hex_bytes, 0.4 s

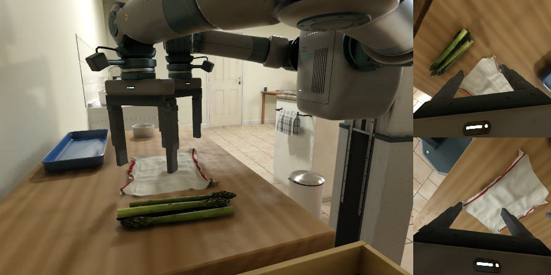R -71 169 671, 0 100 1, -60 1 -80, 117. L -127 169 473, 1 100 0, -92 1 39, 113. Base. Camera 235, 0 24 97, 100 2 0

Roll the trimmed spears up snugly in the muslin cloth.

94F88B7F97FD80C5741E07D98E5802806804A8024C800800800
